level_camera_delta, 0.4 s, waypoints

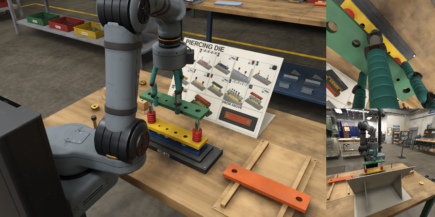R 8 500 833, 0 100 1, -60 1 -80, 82. Base. Camera 686, -2 53 85, 100 3 0

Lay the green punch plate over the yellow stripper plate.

R499504500500499499489 B500500500
